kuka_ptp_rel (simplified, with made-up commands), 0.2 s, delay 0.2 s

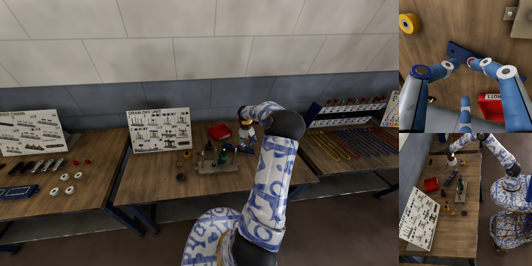R joints 28 40 20 86 -36 55 -53, 577 -203 996, 3 -29 -96, 49 84 -23, 58, tips 0 -19 147, 15 9 146, -65 38 147. Torso joints 591. Base. Camera 23 145 1621, 73 -6 -68, -8 -100 0

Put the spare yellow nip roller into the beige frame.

PTP_REL {A1 6.09, A2 1.19, A3 1.07, A4 -0.25, A5 0.06, A6 -3.18, A7 -9.81}
